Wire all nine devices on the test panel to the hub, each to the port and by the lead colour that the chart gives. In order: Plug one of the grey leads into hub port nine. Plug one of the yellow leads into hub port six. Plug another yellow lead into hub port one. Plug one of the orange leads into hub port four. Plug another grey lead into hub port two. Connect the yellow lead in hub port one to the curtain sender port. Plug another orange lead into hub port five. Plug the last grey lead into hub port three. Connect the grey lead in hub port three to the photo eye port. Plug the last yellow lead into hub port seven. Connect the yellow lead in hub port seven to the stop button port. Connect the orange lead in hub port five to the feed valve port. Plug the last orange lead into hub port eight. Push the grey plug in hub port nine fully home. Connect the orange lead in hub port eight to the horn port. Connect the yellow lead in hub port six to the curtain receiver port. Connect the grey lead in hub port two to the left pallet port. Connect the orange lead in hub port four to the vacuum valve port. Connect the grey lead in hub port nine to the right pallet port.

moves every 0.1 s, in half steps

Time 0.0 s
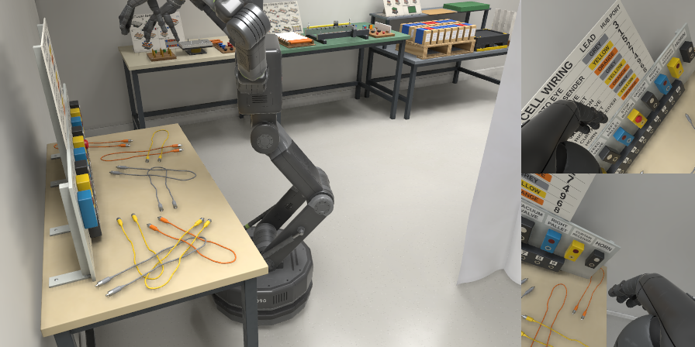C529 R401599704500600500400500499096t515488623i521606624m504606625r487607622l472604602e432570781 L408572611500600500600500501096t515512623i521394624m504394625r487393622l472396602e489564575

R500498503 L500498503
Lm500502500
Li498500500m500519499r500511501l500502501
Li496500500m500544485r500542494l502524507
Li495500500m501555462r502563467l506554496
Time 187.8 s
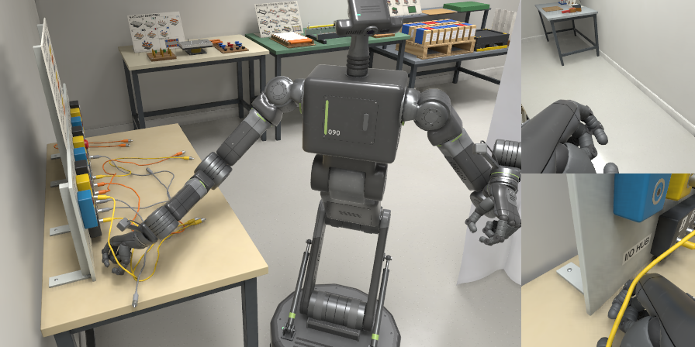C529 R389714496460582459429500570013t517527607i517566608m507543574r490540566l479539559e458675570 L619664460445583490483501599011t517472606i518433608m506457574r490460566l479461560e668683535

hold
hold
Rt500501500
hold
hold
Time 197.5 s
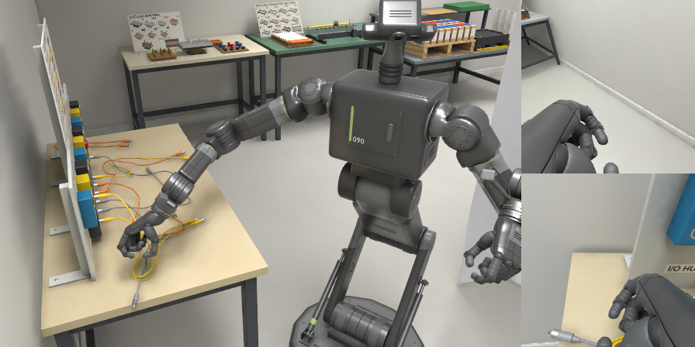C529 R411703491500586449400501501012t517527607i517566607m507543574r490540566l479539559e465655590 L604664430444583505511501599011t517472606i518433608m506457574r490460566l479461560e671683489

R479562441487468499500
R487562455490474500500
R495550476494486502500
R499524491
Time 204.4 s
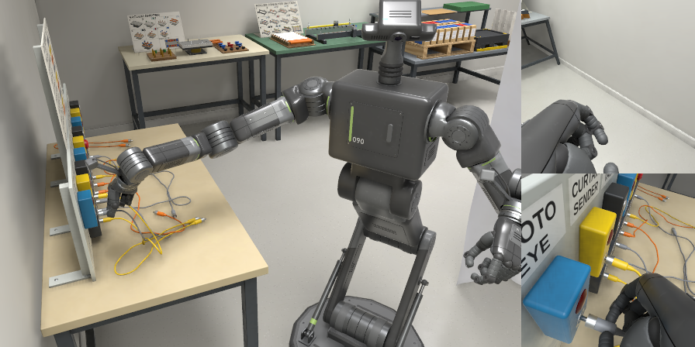C529 R388682517466591475468513594002t517534606i518557608m507545563r490543556l478542551e464645563 L604664430444583505511501599011t517472606i518433608m506457574r490460566l479461560e671683489

R493498498499502506500
R495500496498504507500t501510495i502490494
R492500496498504507500t501512494i502488493
R491500494498504507500t502513493i503486492
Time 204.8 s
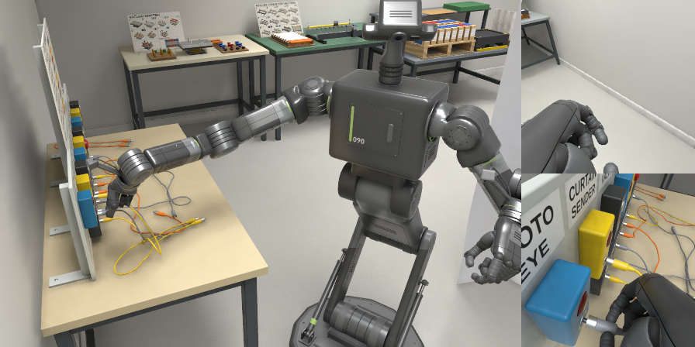C529 R387682517463589475470513594002t516534606i518557608m507545563r490543556l478542551e465645562 L604664430444583505511501599011t517472606i518433608m506457574r490460566l479461560e671683489

R491498494498502507500t503515492i503485491
R491498494496502505500t503516491i503484490
R491498494496502505500t504517491i504483490
R490498493496502505500i503483490
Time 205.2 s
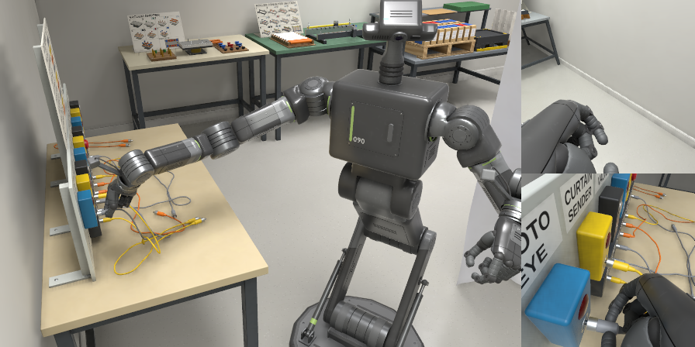C529 R386682517458587475472514595001t515535606i519557608m507545563r490543556l478542551e465646563 L604664431444583505511501599011t517472606i518433608m506457574r490460566l479461560e671683489

R490500493
R490500493
R490498493
R491498494
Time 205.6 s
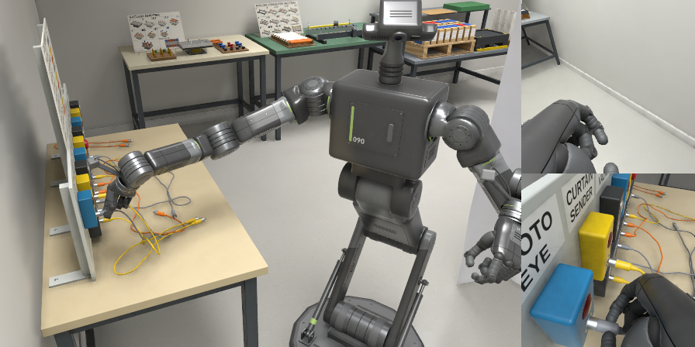C529 R385682516457587474472514595001t515535606i518557608m507545563r490543556l478542551e465645562 L604664431444583505511501599011t517472606i518433608m506457574r490460566l479461560e671683489

hold
hold
hold
R496498498
R500500500
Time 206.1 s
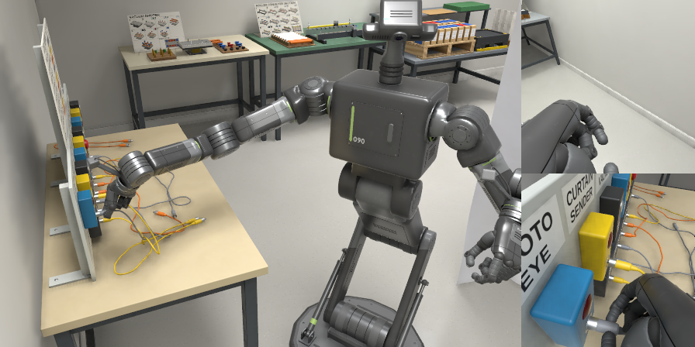C529 R385682516457586474472514595001t515535606i518557608m507545563r490543556l478542551e465646562 L604664431444583505511501599011t517472606i518433608m506457574r490460566l479461560e671683489

R503500500
R506500501t503513494i503487493
Rt501505498i501495498
R500500500t499500500i500501500
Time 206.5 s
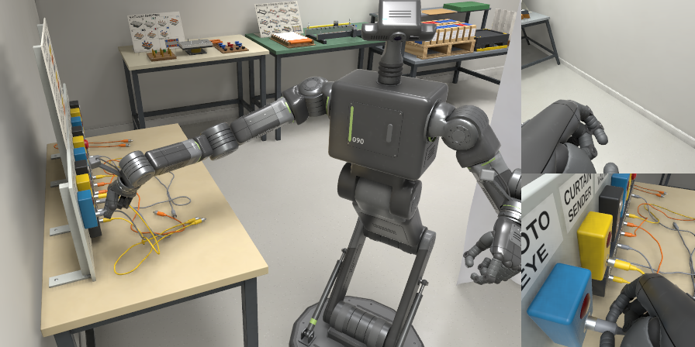C529 R385682517457586474472514595002t516534606i518557608m507545563r490543556l478542551e465647563 L603664430444583505511501599011t517472606i518433608m506457574r490460566l479461560e671683489

R500498500t499499500
R503494500t500498500i500501499
R511476505t500497501i500501499
R526458508500498500500t500494499i499506499m500499502r500499501l500499501e490496530
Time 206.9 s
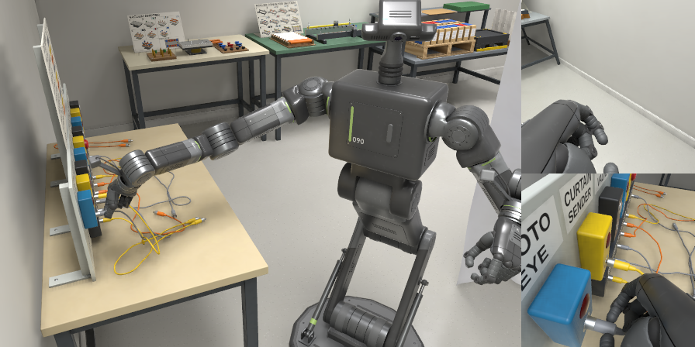C529 R386680517457586474472514595005t516532607i518560608m507545563r490543556l478542551e465646564 L603664430444583505511501599011t517472606i518433608m506457574r490460566l479461560e671683489

R560456511500490500500t501495501i499507500m500499506r500499502l500500503e489510560
R590472511501478502500t501498499m500498507r500498506l500498505
R602498507501462502500i500502500m500499507r500499504l500499503
R607520504501448502500t501501499m499500506l501498505
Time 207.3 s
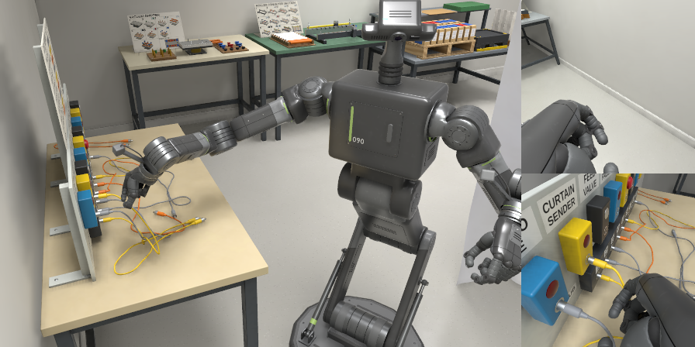C529 R402675518460586468457514589012t516528606i517567608m507543570r490541561l478540555e463651579 L604664430444583506511501599011t517472606i518433608m506457574r490460566l479461560e671683489

R608528505501440502500t501500500i500499500r500498503l501499503
R609524510501438502500r500498503l501499503e509502610
R609522514501436502500r500499503
R611520516501438502500l500500501
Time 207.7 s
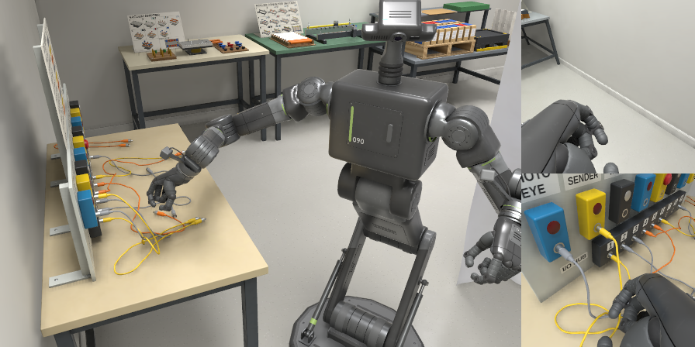C529 R422679519473586456427512568012t517528606i517566608m506543574r490539564l479539559e465653601 L604664430444583506511501599011t517472606i518433608m506457574r490460566l479461560e671683489

R612518515501442502500
R608518515500450500500r500501501
R591516513500466500500r500501501
R567512511500482500500
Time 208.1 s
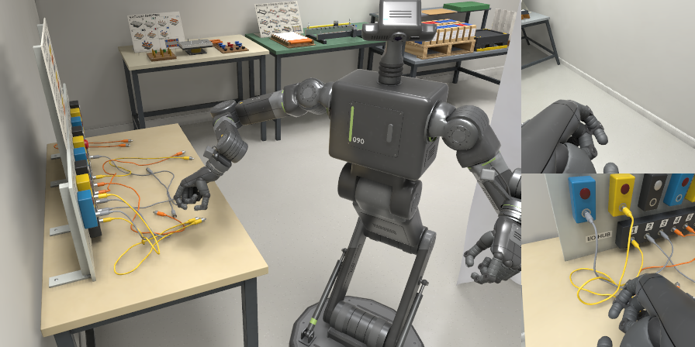C529 R447684523490586449407510534012t517528606i517566608m506543574r490540565l478539559e468647617 L604663431444583505511501599011t517472606i518433608m506457574r490460566l479461560e671683489

R538506505r500500501
hold
hold
hold
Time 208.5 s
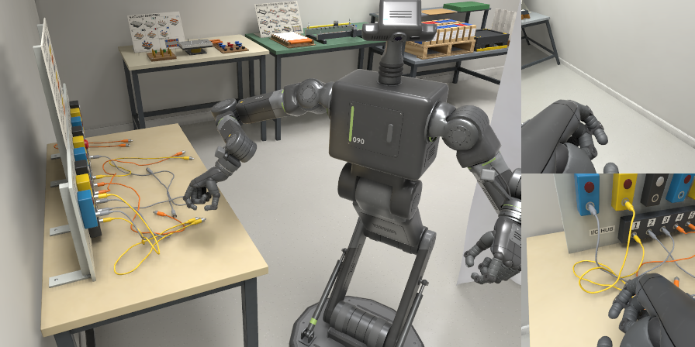C529 R452685524492586449406510532012t517528606i517566608m506543574r490540566l478539559e468647618 L604664431444583505511501599011t517472606i518433608m506457574r490460566l479461560e671683489

hold
R499500498
hold
hold
R499500498
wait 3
B498496501
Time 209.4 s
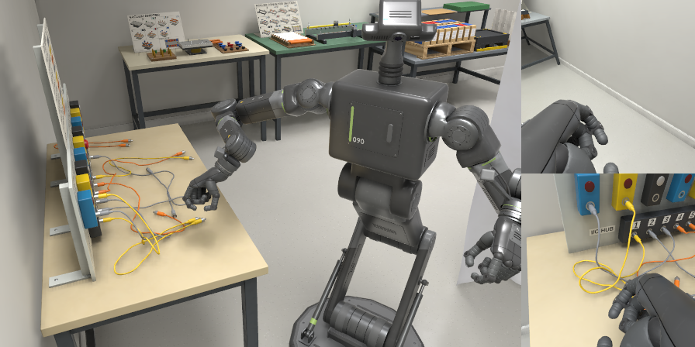C529 R452685524492586449406510532012t517528606i517566608m506543574r490540566l478539559e468647618 L604664431444583505511501599011t517472606i518433608m506457574r490460566l479461560e671683489

B495489504
B490481507
B486473510
B483465512
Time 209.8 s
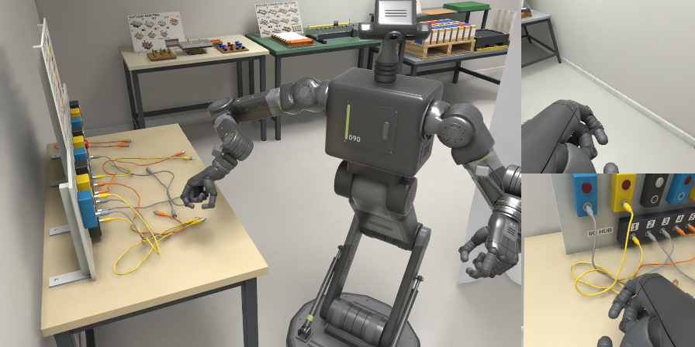C529 R449685528493586449405510530012t517528606i517566608m506543574r490540566l478539559e463647623 L603664437444583505509500600011t517472606i518433608m506457574r490460566l479461560e669683497

B480458515
B477452517
B475447519
B473442521
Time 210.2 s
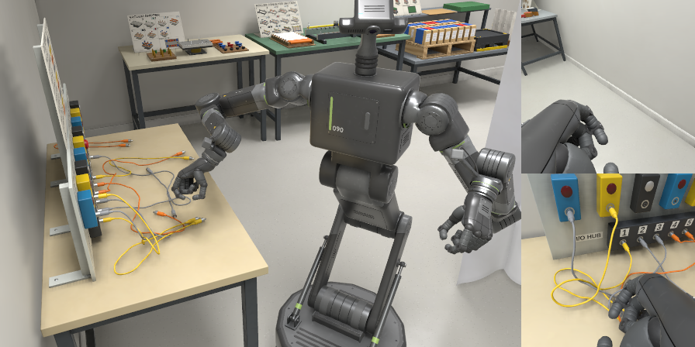C529 R440685541495586449404510526012t517528606i517566608m506543574r490540566l478539559e450647635 L598664457444583502504501600011t517472606i518433608m506457574r490460566l479461560e661683520

B471439522
R499500498 B469435524
B469435523
B468433524
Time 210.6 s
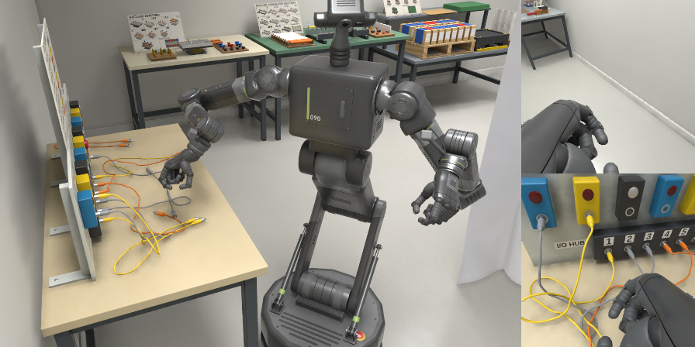C529 R427685557498586448402510519012t517528606i517566608m506543574r490540566l478539559e431647652 L590664484444583498498501600011t517472606i518433608m506457574r490460566l479461560e649683551

B469434523
B469435524
B470438522
B472442521
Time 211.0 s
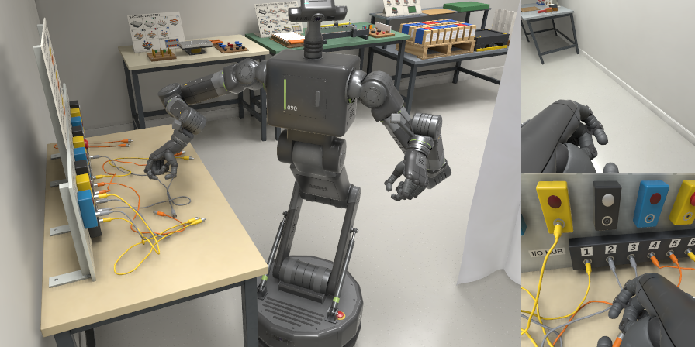C529 R413685572502586448401510512012t517528606i517566608m506543574r490540566l478539559e411647667 L581663511444583494491501600011t517472606i518433608m506457574r490460566l479461560e635683581

B475446519
B477450518
B479458515
B482465513
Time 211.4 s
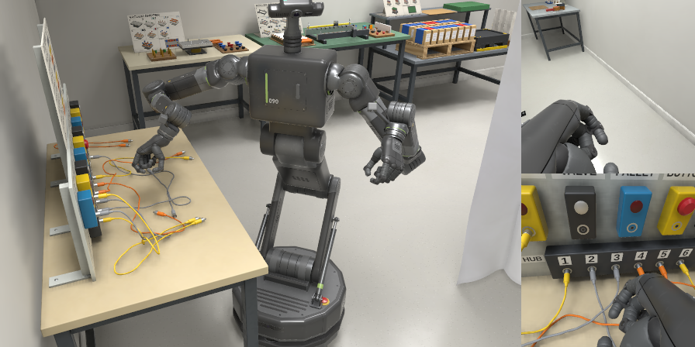C529 R402685583505586448401510508012t517528606i517566608m506543574r490540566l478539559e394647678 L572663529445583491486501599011t517472606i518433608m506457574r490460566l479461560e623683604

B486471511
B490478508
B494487504
hold
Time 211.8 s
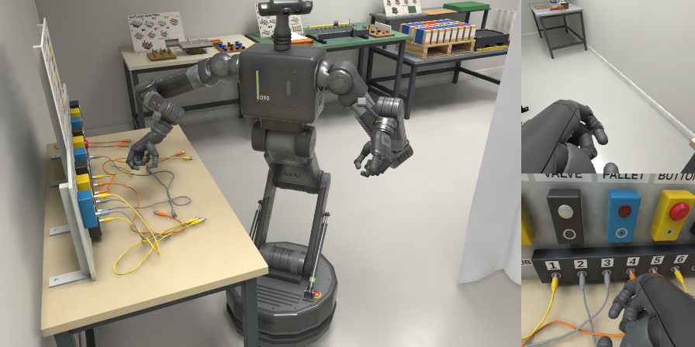C529 R396685589506586449401510505012t517528606i517566608m506543574r490540566l478539559e386648683 L567663540445583490483501599011t517472606i518433608m506457574r490460566l479461560e617683614

hold
hold
hold
hold
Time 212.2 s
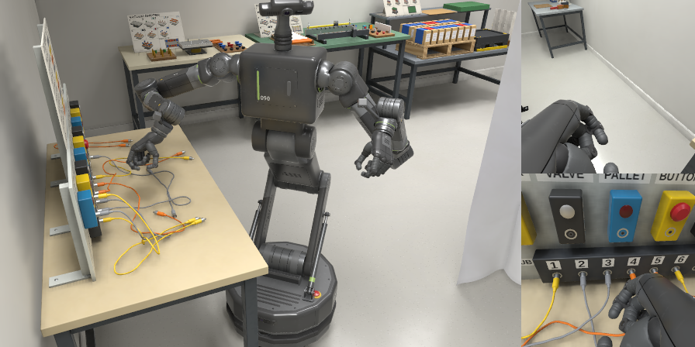C529 R396685588506586449401510505012t517528606i517566608m506543574r490540566l478539559e386647683 L568664540445583490483501599011t517472606i518433608m506457574r490460566l479461560e617683614

hold
hold
hold
R504498495
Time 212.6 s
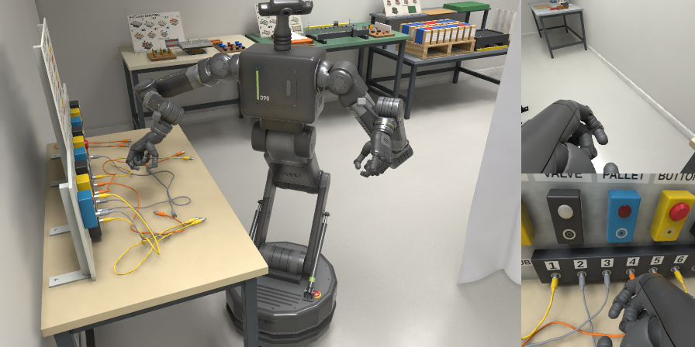C529 R396685588506586449401510505012t517528606i517566608m506543574r490540566l478539559e386647683 L568664540445583490483501599011t517472606i518433608m506457574r490460566l479461560e617683614

R513494478500496500500
R525490457500490500500
R538488437500472500500
R545486430498454501500
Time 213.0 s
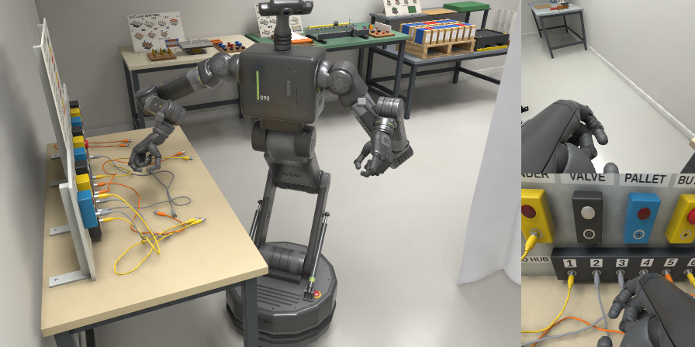C529 R401683581511586449401510496012t517528606i517566608m506543574r490540566l478539559e388653676 L568664540445583490483501599011t517472606i518433608m506457574r490460566l479461560e617683614

R543488437497442502500
R538488447497438502500
R534490455497438502500
R537490458497438502500
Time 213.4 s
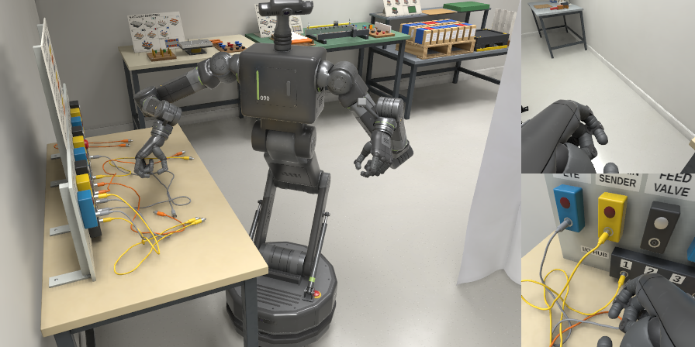C529 R410681569529585457411508455012t517528606i517566608m506543574r490540566l478539559e387652673 L568664540445583490483501599011t517472606i518433608m506457574r490460566l479461560e617683614

R541492458496436501500
R542494459496436501500e496490481
R546498464497438500500e496492478
R546500469496438498500
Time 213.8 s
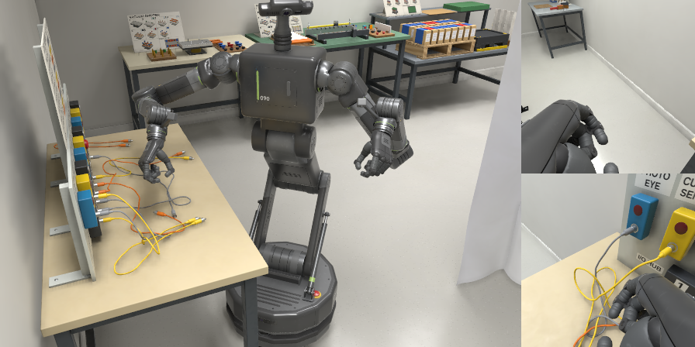C529 R420680562545585472439506421012t517528606i517566608m506543574r490540566l478539559e387651669 L568664540445583490483501599011t517472606i518433608m506457574r490460566l479461560e617683614

R551506475496438498500
R549514482496438498500
R546526489496438498500
R536538496496438498500
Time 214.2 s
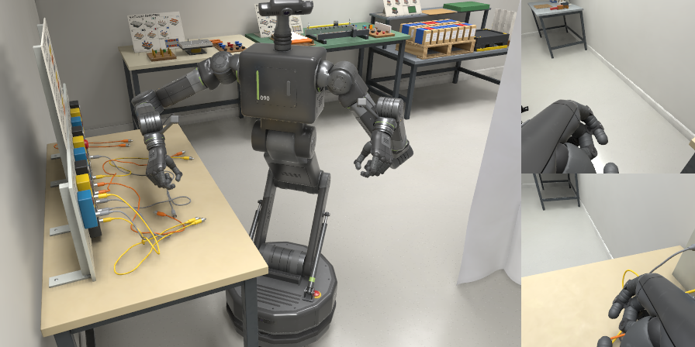C529 R431683559554584493480504402012t517528606i517566608m506543574r490540566l478539559e388653662 L568664540445583490483501599011t517472606i518433608m506457574r490460566l479461560e617683614

R523550501496438498500
R507556500496438498500
R497558500496438498500
R493562498496436498500
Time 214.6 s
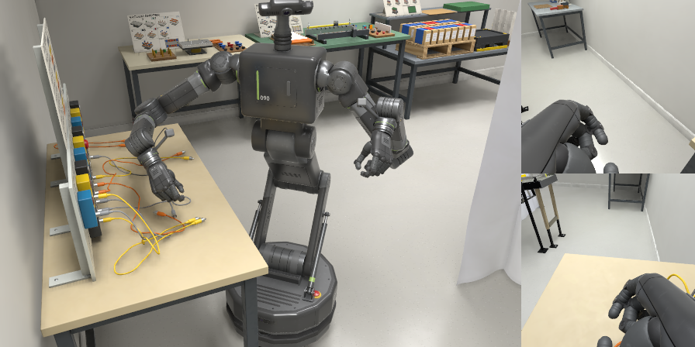C529 R433695560554583515524502403012t517528606i517566608m506543574r490540566l478539559e393659653 L568664540445583490483501599011t517472606i518433608m506457574r490460566l479461560e617683614

R492574499497442500500
R491584501497450500500
R496574505500468500500
R500554507500486500500
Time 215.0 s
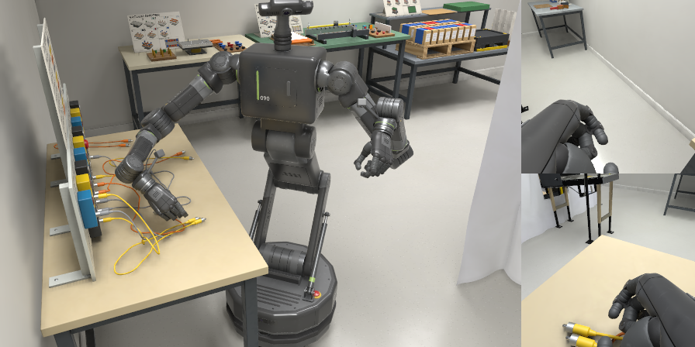C529 R432710560547582532556500417012t517528606i517566608m506543574r490540566l478539559e402664640 L568664539445583490483501599011t517472606i518433608m506457574r490460566l479461560e617683614

R502532506
R501512504
hold
hold
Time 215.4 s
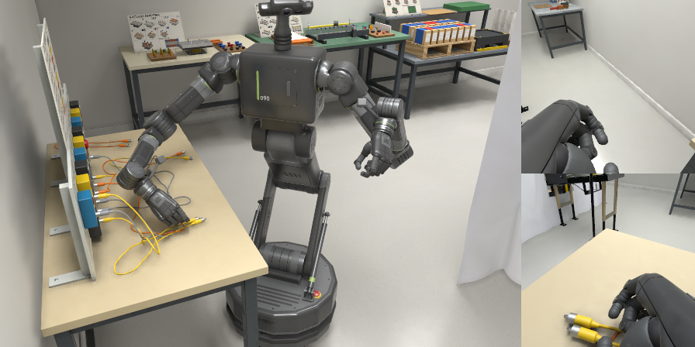C529 R432714561546583532557500418012t517528606i517566608m506543574r490540566l478539559e403665639 L568664540445583490483501599011t517472606i518433608m506457574r490460566l479461560e617683614

hold
hold
R498498501
R500496503
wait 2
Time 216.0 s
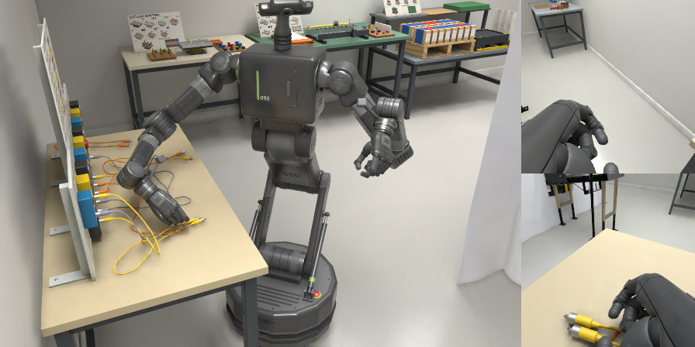C529 R432714561546583532557501418012t517528606i517566608m506543574r490540566l478539559e403665640 L568664540445583490483501599011t517472606i518433608m506457574r490460566l479461560e617683614

hold
R515486517494500509500
R532474534487498519500
R543478553478498534500
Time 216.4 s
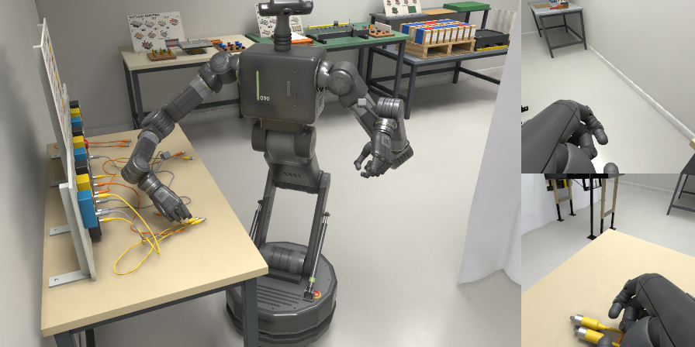C529 R435712564540587529557501418012t517528606i517566608m506543574r490540566l478539559e399665646 L568664539445583490484501599011t517472606i518433608m506457574r490460566l479461560e617683614

R548494559471498541500
R542526554467496544500
R530554538469496540500
R517562520480498527500e501510529
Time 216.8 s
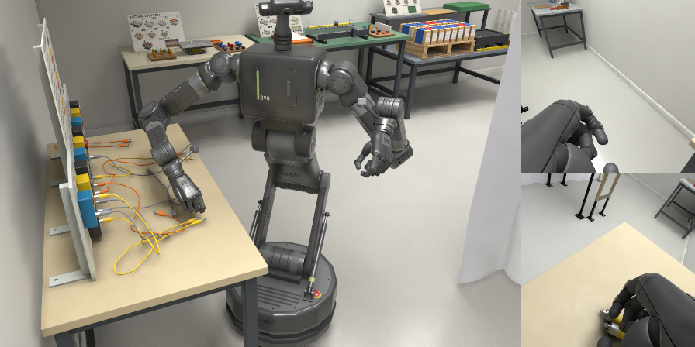C529 R442717574512599509558500419012t517528606i517566608m506543574r490540566l478539559e395664660 L568664540445583490484501599011t517472606i518433608m506457574r490460566l479461560e617683614

R506550505
R504528492
R510512483
R512506476
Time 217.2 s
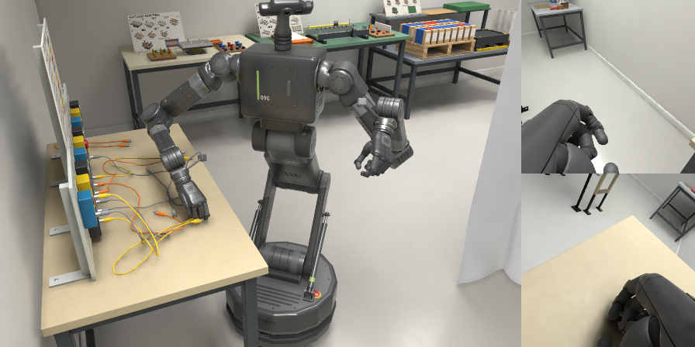C529 R444723573507600504559499419011t517528606i518564607m506543574r490540566l478539559e396666660 L568664540445583490483501599011t517472606i518433608m506457574r490460566l479461560e617683614

R514506472i499502501
R515502469
R511498475
R499484481502500499500m500500501
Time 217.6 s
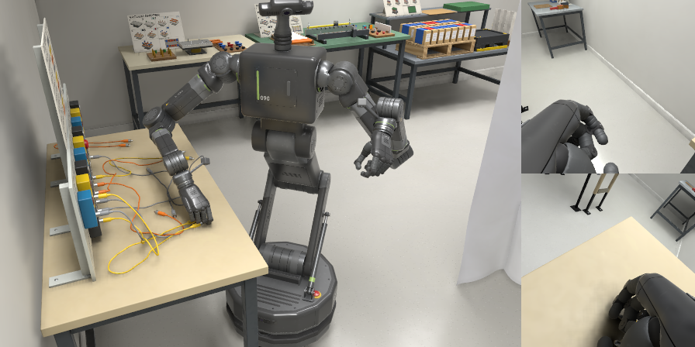C529 R447724568507600505559500419012t517528606i517566607m506543574r490540566l478539559e399668655 L568664540445583490483501599011t517472606i518433608m506457574r490460566l479461560e617683614

R482468486504500495500
R465464486513502481500
R454472484524502465500
R450480482531504455500
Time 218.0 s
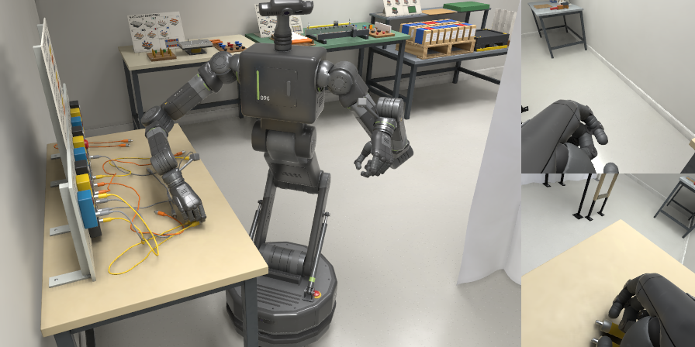C529 R441718565519597515558501418012t517528606i517566608m506543574r490540566l478539559e398666651 L568664540445583490483501599011t517472606i518433608m506457574r490460566l479461560e617683614

R450486479530504453500
R456490480523502464500
R462492485517502475500
R475494493509500489500
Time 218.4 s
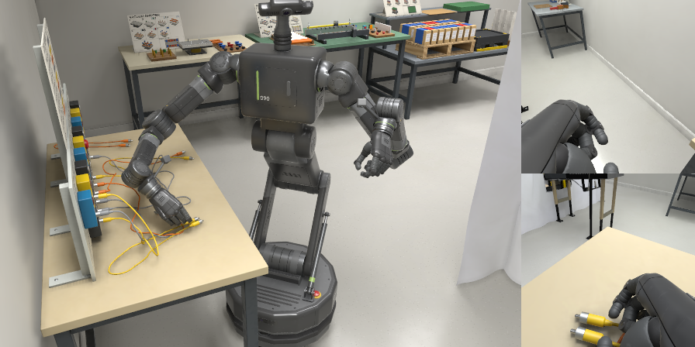C529 R433715562544584530556500417012t517528606i517566608m506543574r490540566l478539559e402665642 L568664539445583490483501599011t517472606i518433608m506457574r490460566l479461560e617683614

R489496498504500495500
hold
hold
hold
hold
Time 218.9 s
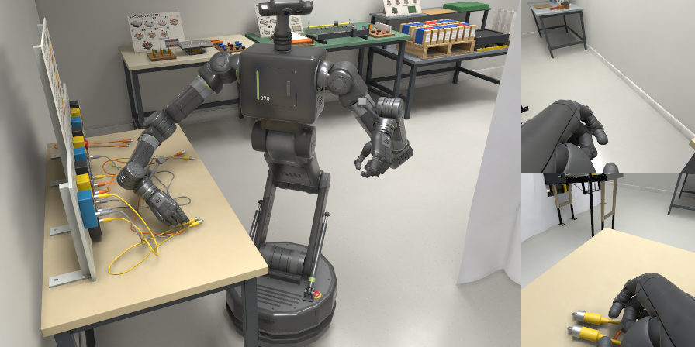C529 R432715561546583532556500417012t517528606i517566608m506543574r490540566l478539559e402665640 L568664540445583490483501599011t517472606i518433608m506457574r490460566l479461560e617683614

R506502508491498494500
R512504513483496490500
R515508517481496487500
R513510515481496487500
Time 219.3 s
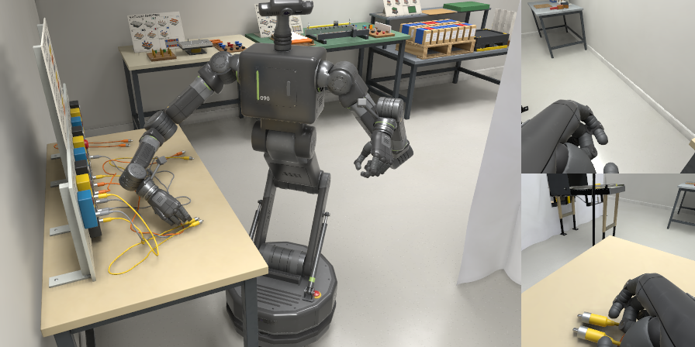C529 R434716563550583525558489419012t517528606i517566608m506543574r490540566l478539559e403668644 L568664540445583490484501599011t517472606i518433608m506457574r490460566l479461560e617683614

R511516512485496489500
R509518509489496491500
R505518504494498495500
R502518503
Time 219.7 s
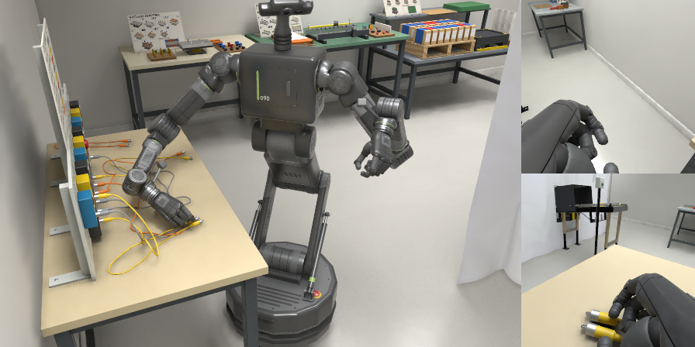C529 R436719565555581519559479422012t517528606i517566608m506543574r490540566l478539559e404672647 L568664540445583490483501599011t517472606i518433608m506457574r490460566l479461560e617683614

R500514500499500498500
R498510501
R498506501
hold
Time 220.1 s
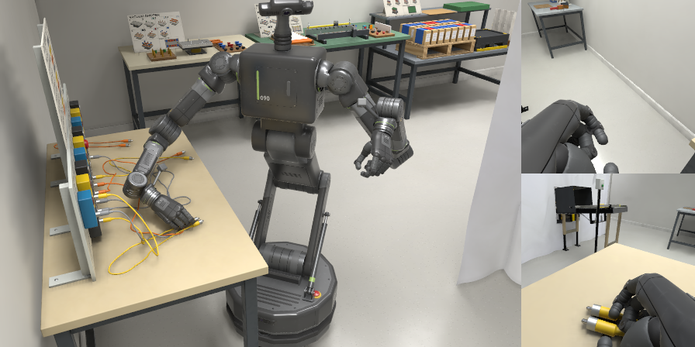C529 R436722565556581519559477422012t517528606i517566607m506543574r490540566l478539559e405673646 L568664540445583490483501599011t517472606i518433608m506457574r490460566l479461560e617683614

R498504504500496503500i500500501
R494502509500492503500
R492502513498490501500
R489502513501492502500
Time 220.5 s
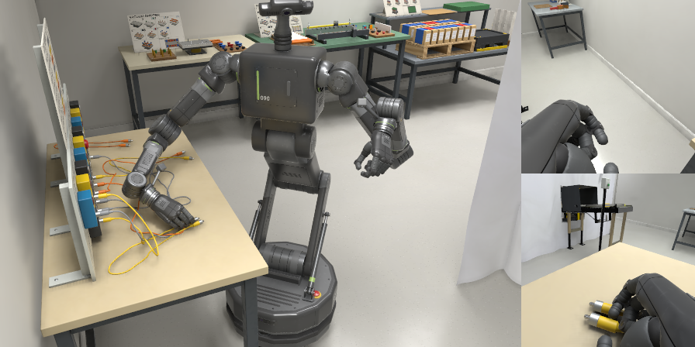C529 R435722566554582520562478425011t518529606i517566608m506543574r490540566l478539559e405672646 L568664540445583490483501599011t517472606i518433608m506457574r490460566l479461560e617683614

R489506513510494507500
R489508513519494516500
R494508509524496520500t499498501
R498508504523498518500
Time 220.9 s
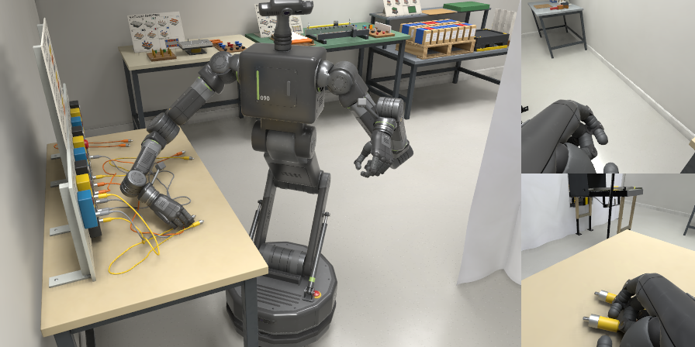C529 R433723569545583531567492426011t518528606i518566608m506543574r490540566l478539559e404669644 L568664540445583490483501599011t517472606i518433608m506457574r490460566l479461560e617683614

R500506500515500511500
R500504500508500504500t500501500
Rt500501500
Rt500503500i500497500
